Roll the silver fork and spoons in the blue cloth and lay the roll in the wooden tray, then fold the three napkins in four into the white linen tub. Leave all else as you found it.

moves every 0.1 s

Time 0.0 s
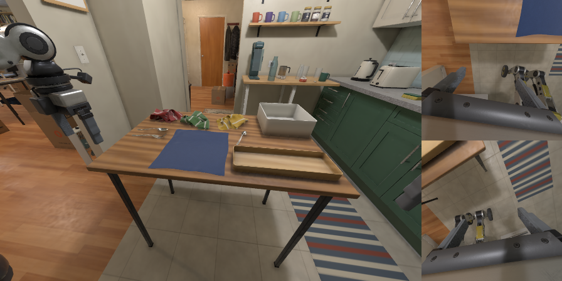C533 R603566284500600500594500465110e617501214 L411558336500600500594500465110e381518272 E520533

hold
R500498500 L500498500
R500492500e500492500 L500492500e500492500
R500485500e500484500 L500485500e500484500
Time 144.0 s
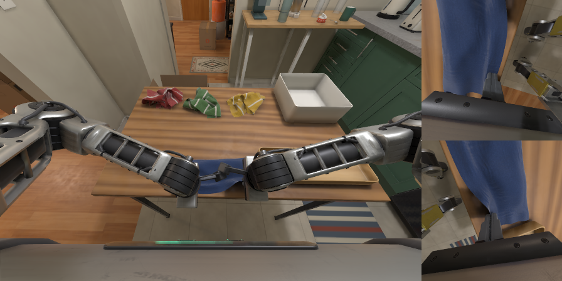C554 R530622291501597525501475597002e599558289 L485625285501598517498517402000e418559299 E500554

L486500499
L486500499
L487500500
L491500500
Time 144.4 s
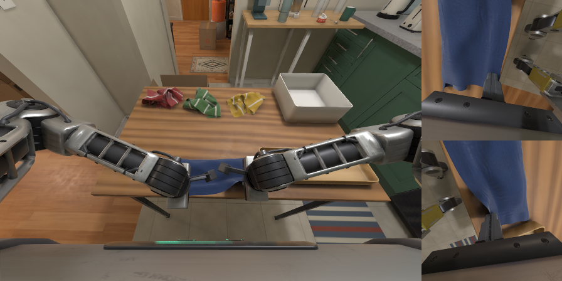C554 R530622291501597525501475597002e600558289 L480625285501598517498517402000e412557297 E500554

hold
hold
hold
R500500500500500500507 L500497500
R500500499500500500513 L500494500499500501500
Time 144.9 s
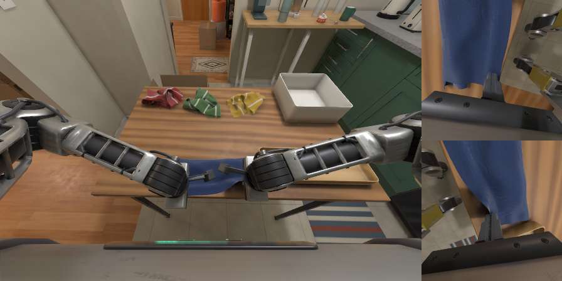C554 R530622291501597525501475597014e599558289 L479624285501599517498517401000e411557297 E500554

L499492501498500501500
R500499499501500501507 L499492501
L498491501499500500500
R500498499500500500504 L497491501498500500500
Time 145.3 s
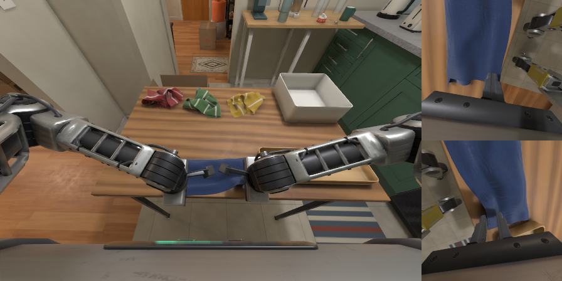C554 R530622290500597526502474597022e600558288 L479621285500599515498515401000e411554297 E500554

R500496500498500500500 L494490503497500500500
R499494500497500500505 L490490505496500500500
R498491500496500500500 L484489506495500500500
R497488501496500500505 L479488507495500500500
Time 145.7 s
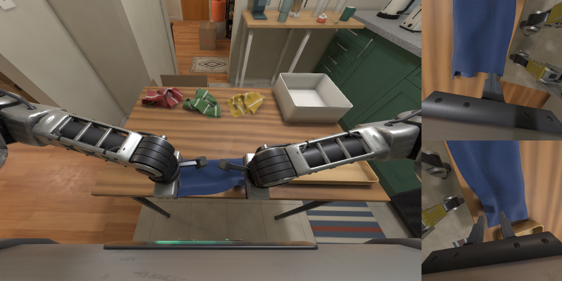C554 R529618290500598521502479598036e600556289 L473616287500600508498508400000e404549295 E500554

R497488502496500500500 L476488509495500500500
R497489502496500500504 L474488510495500500500
R496490502496500500500 L474488511496500501500
R495493502496500500508 L475488510496500501514
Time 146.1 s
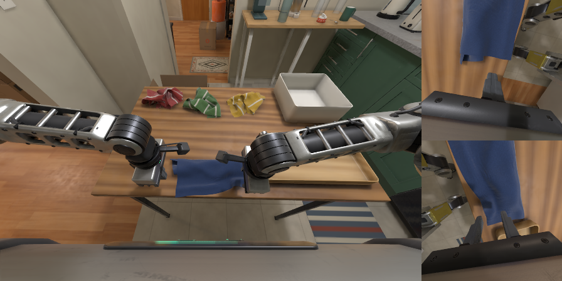C554 R528614291500599516502484599048e599553291 L462611292499600502498502400000e393543287 E500554

R494497503496500500500 L476489510497497500509
R492499504497500500507 L478490511499493500517
R490500506497500500500 L479490511500492500500
R487500507497500500508 L479490511500492500517
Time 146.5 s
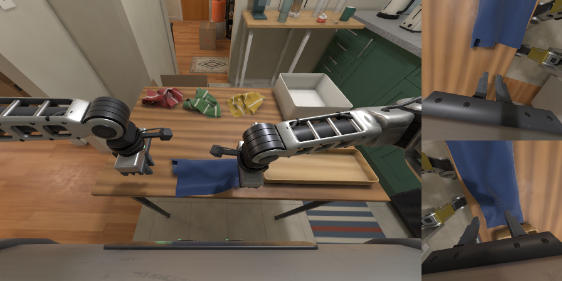C554 R524613293500599511502489599063e596553293 L453606296500600500507500400025e385538279 E500554

R484501508497500500500 L479490511500493501500
R482501510497500500507 L479490512500492501508
R480500511497500500500 L479490512500492500500
R478500512497500500508 L479491512500492500509
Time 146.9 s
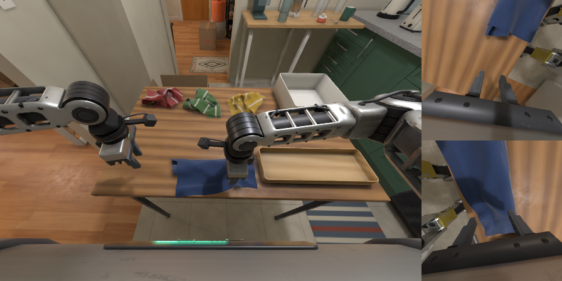C554 R516613297500600506502494600078e589554297 L444602301500600500519500402042e380536271 E500554

R476501512497500501500 L479491512500493500500e493492487
R474502514497500501507 L479491513500493500508
R473502514497500500500 L479491513500492500500
R474502514497500500500 L481492512500492500500
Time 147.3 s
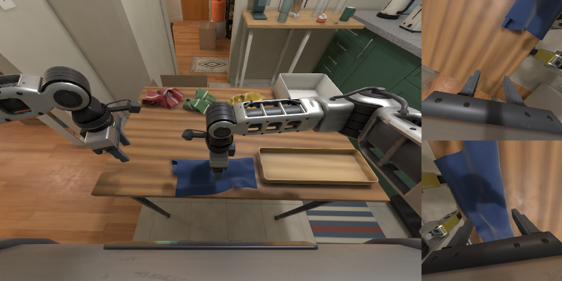C554 R504615303500600501502499600085e578555301 L435598307500600499530500405050e377534266 E500554

R483501509 L488495508
hold
hold
hold
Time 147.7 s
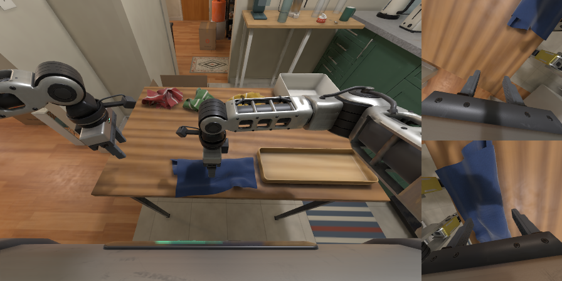C554 R502615305500600500502500600085e574555303 L433597308500600500532500405050e376533264 E500554

R500508500
R500517499
R500519499
R500518499
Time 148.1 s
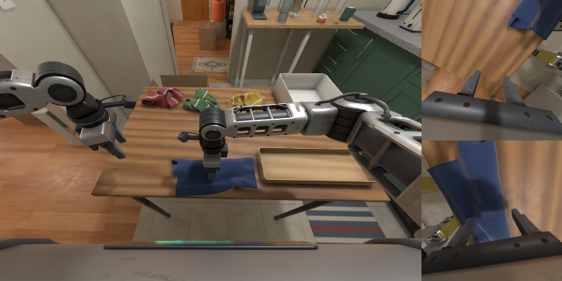C554 R502621305500600500502500600085e573558302 L433597308500600500532500405050e376533264 E500554

R500515499e498504499
R500513499
R500509499
R500506499
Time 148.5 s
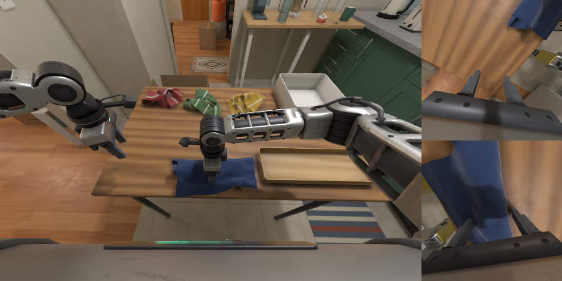C554 R502626304500600500502500600085e573560301 L433597308500600500532500405050e376533264 E500554

R500503500500501500500
hold
hold
R500500500500500500497
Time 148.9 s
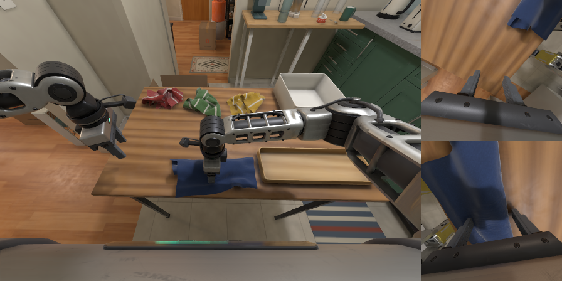C554 R502627304500600500503500600085e573560301 L433597308500600500532500405050e376533264 E500554

hold
R500500500500500500497
hold
R500500500500500500497
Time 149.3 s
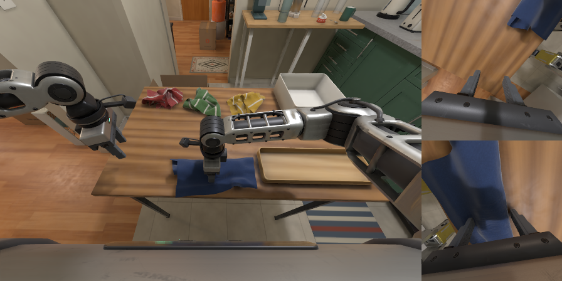C554 R502627304500600500503500600076e573560301 L433597308500600500532500405050e376533264 E500554

hold
R500500500500500500497
hold
R500500500500500500497
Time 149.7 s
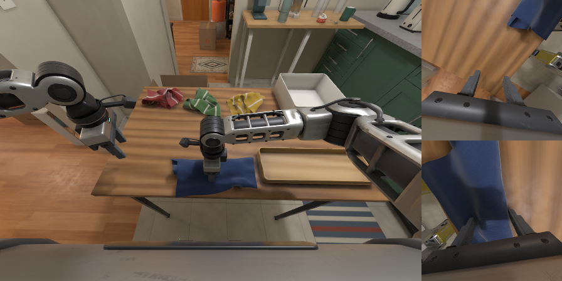C554 R502627304500600500503500600070e573560301 L433597308500600500532500405050e376533264 E500554

hold
R500500500500500500497
hold
hold
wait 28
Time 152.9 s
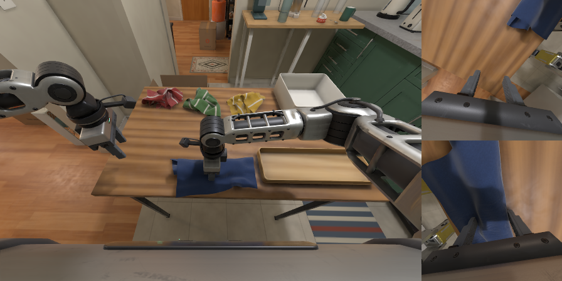C554 R502627304500600500503500600067e573560301 L433597308500600500532500405050e376533264 E500554

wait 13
R500500500500500500497
R500500500500500500496
R500500500500500500497
hold
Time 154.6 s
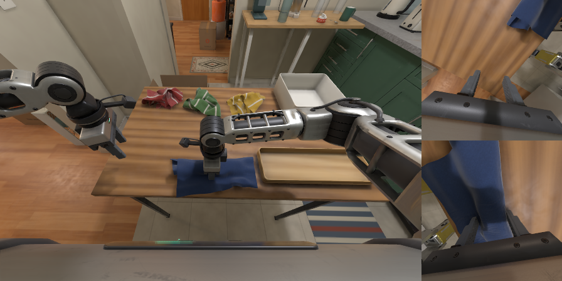C554 R502627304500600500503500600061e573560301 L433597308500600500532500405050e376533264 E500554

R500500500500500500497
hold
R500500500500500500497
hold
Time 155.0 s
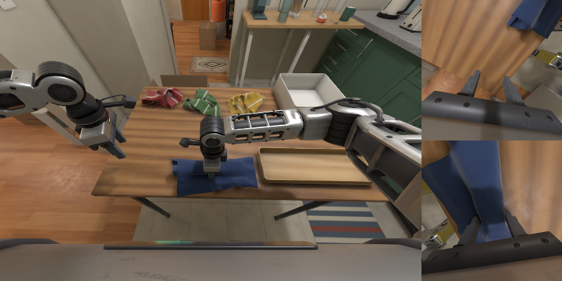C554 R502627304500600500503500600055e573560301 L433597308500600500532500405050e376533264 E500554

R500500500500500500497
hold
R500500500500500500497
hold
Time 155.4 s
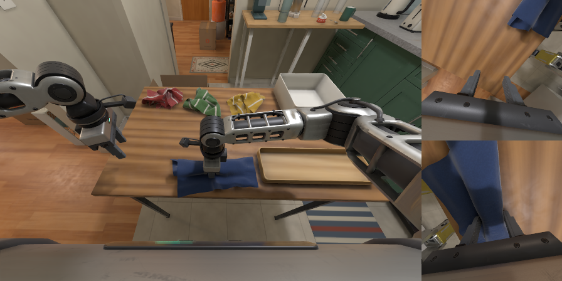C554 R502627304500600500503500600050e573560301 L433597308500600500532500405050e376533264 E500554

hold
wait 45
R500500500500500500497
R500500500500500500508
R500500500500500500497
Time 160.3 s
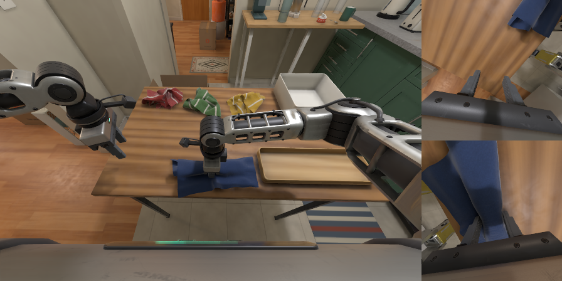C554 R502627304500600500503500600048e573560301 L433597308500600500532500405050e376533264 E500554

hold
hold
R500500500500500500497
hold
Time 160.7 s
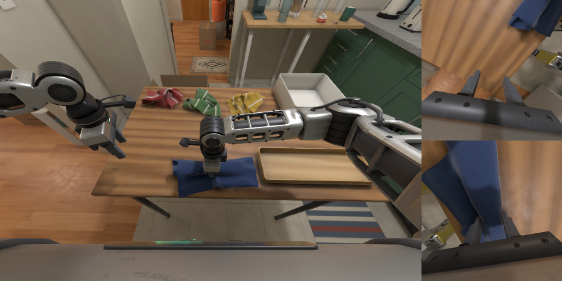C554 R502627304500600500503500600041e573560301 L433597308500600500532500405050e376533264 E500554

R500500500500500500497
hold
hold
R500500500500500500497
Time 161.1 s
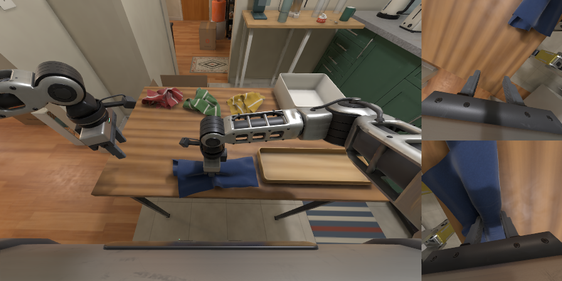C554 R502626304500600500503500600038e573560301 L433597308500600500532500405050e376533264 E500554

hold
R501500500500500500497
hold
R500500500500500499497
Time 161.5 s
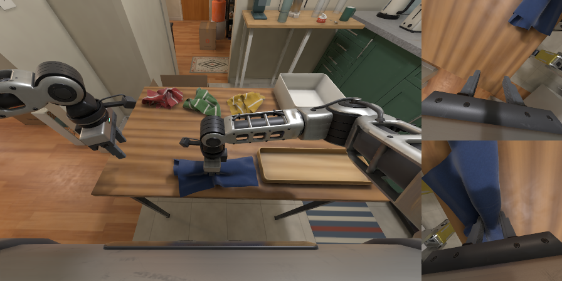C554 R502626304500600500503500600033e573560301 L433597308500600500532500405050e376533264 E500554

hold
hold
hold
R500500500500500501497
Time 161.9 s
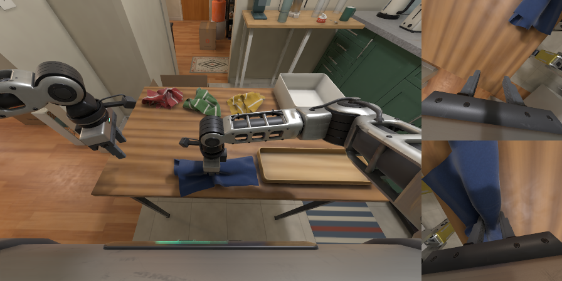C554 R502626304500600500503500600030e573560301 L433597308500600500532500405050e376533264 E500554

R500500500500500501496
R500501500
hold
R500500500500500499497
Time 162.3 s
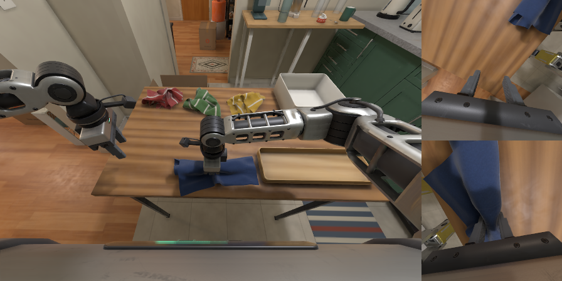C554 R502626304500600500503500600026e573560301 L433597308500600500532500405050e376533264 E500554

R500500500500500500508
R500500500500500500497
hold
R500500500500500500490
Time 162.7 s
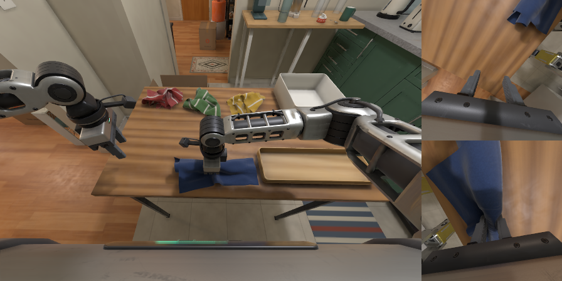C554 R502626304500600500503500600021e573560301 L433597308500600500532500405050e376533264 E500554

hold
R500501500500500500505
hold
hold
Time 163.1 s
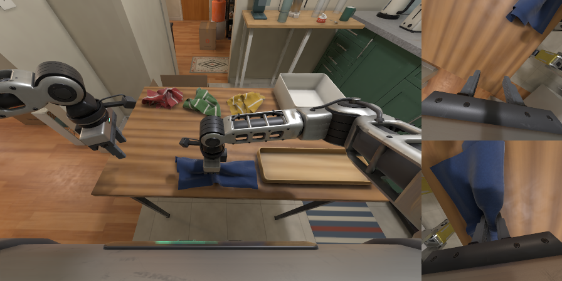C554 R502627304500600500503500600019e573561301 L433597308500600500532500405050e376533264 E500554

hold
R500500500500500500497
R500500500500500500496
hold
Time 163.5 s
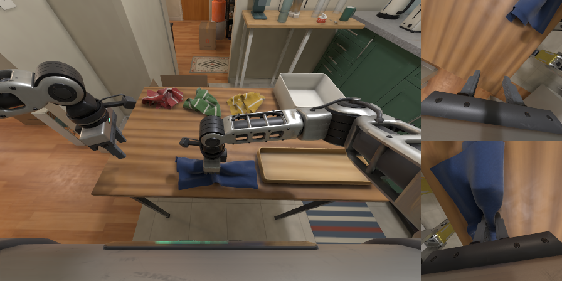C554 R502626304500600500503500600015e573560301 L433597308500600500532500405050e376533264 E500554

R500500500500500500497
hold
hold
R500500500500500500497
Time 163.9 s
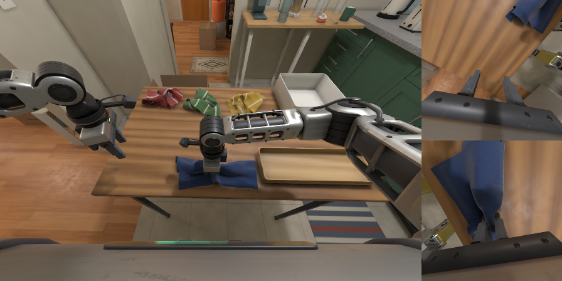C554 R502626304500600500503500600012e573560301 L433597308500600500532500405050e376533264 E500554

hold
hold
hold
hold
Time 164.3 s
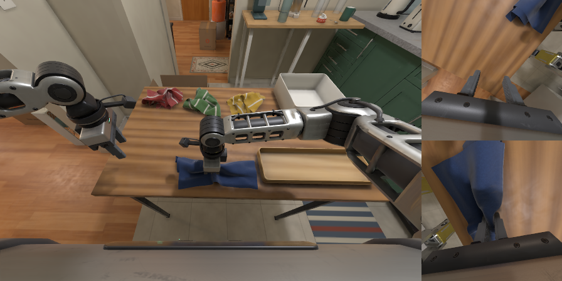C554 R502626304500600500503500600012e573560301 L433597308500600500532500405050e376533264 E500554

hold
hold
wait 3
R500497501
R500494501
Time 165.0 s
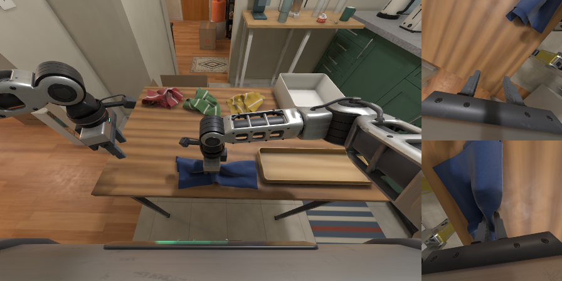C554 R502626304500600500502500600012e573560301 L433597308500600500532500405050e376533264 E500554

R500493501
R500493501
R500492502500499500497
R500492502
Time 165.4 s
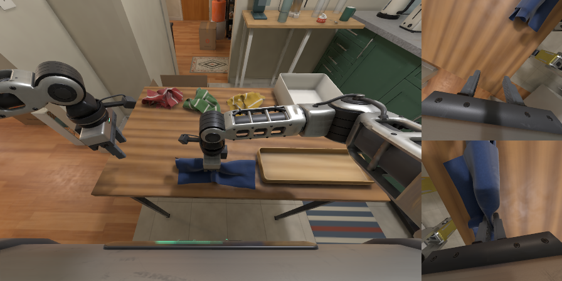C554 R502622305500600500502500600009e573559301 L433597308500600500532500405050e376533264 E500554

R500492501
R500492501
R500492501
R500493501
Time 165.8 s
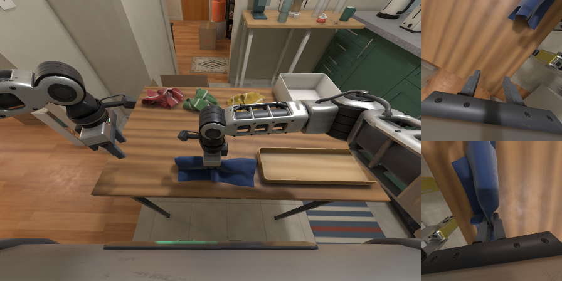C554 R502619305500600500502500600009e573557302 L433597308500600500532500405050e376533264 E500554

R500495500
R500498500
hold
hold
hold
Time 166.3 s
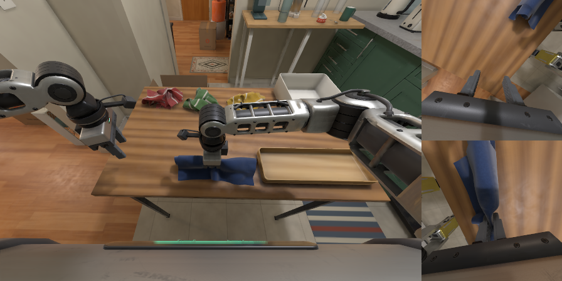C554 R502619306500600500502500600009e573557302 L433597308500600500532500405050e376533264 E500554

R500493501
R501486503
R501483504
R501483504
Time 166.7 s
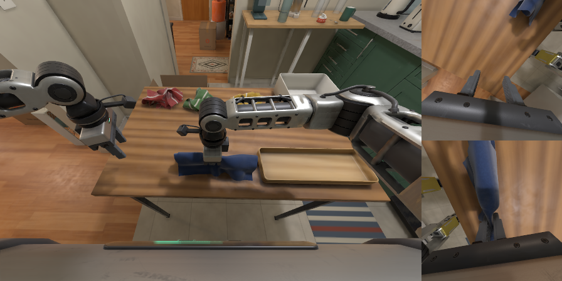C554 R502614307500600500502500600009e574555303 L433597308500600500532500405050e376533264 E500554

R501484503
R501485503
R501486504
R502487504
